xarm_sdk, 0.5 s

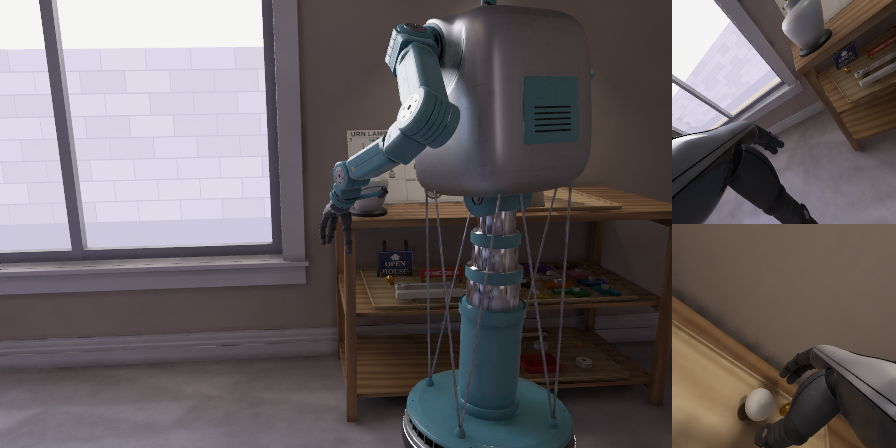R 517 -634 847, 0 0 -100, 82 -57 0, 72, tips 15 3 124, 24 90 125, 7 90 125. L 179 374 748, 0 0 -100, -100 0 0, 96, tips 15 12 123, 21 -106 124, 4 -106 125. Base. Camera -975 993 1097, 86 -46 -22, -47 -88 -2
right.set_servo_cartesian([517.3, -634.3, 847.4, -179.8, 0.0, 55.6])
right.set_gripper_position(634)
right.move_thumb(15.1, 3.3, 124.3)
right.move_index(23.7, 89.9, 125.2)
right.move_middle(6.8, 89.9, 124.8)
left.set_servo_cartesian([179.4, 373.7, 747.6, 180.0, 0.0, -90.0])
left.set_gripper_position(850)
left.move_thumb(15.1, 12.0, 123.1)
left.move_index(21.2, -105.7, 124.2)
left.move_middle(4.1, -106.2, 125.3)
base.move(0.0, 0.0, 0.0)

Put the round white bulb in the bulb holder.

right.set_servo_cartesian([518.7, -634.2, 845.4, -180.0, 0.0, 55.4])
right.set_gripper_position(637)
right.move_thumb(15.1, 3.0, 124.3)
right.move_index(23.7, 90.0, 125.2)
right.move_middle(6.8, 90.0, 124.8)
left.set_servo_cartesian([179.5, 373.8, 747.6, 180.0, 0.0, -90.0])
base.move(0.1, 0.1, 0.0)
